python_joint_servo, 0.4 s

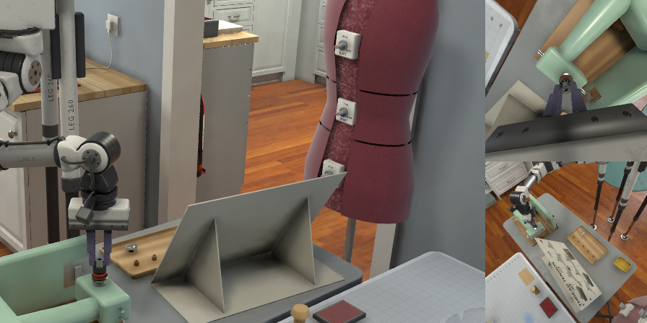R joints 39 77 -80 94 77 -101 -108, 779 70 167, 0 0 -100, -33 -94 0, 17. Torso joints 667. Base. Camera 2052 -250 901, -84 41 -37, 41 91 7
arm.servo_j([0.672, 1.338, -1.392, 1.635, 1.347, -1.759, -1.887])
arm.gripper.move(0.017)
torso.move(0.667)
base.move(0.000, 0.000, 0.000)

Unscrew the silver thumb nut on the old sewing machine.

arm.servo_j([0.674, 1.350, -1.404, 1.635, 1.360, -1.747, -2.226])
arm.gripper.move(0.014)
